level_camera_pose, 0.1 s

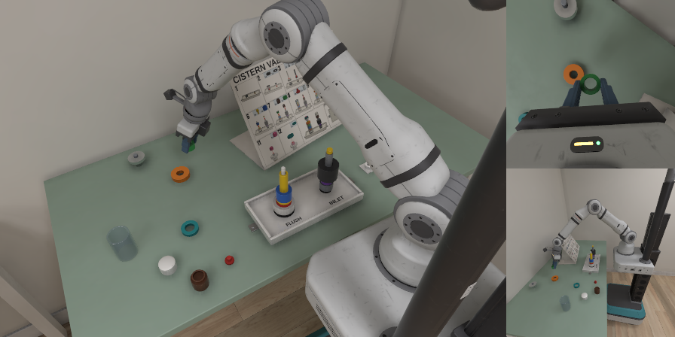R -240 728 852, -32 94 14, 40 0 92, 36. Base. Camera 1627, -5 70 71, 100 7 0
R440682463468594514540500592036 B500500500

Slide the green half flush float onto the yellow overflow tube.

R451677455467594509526500596000
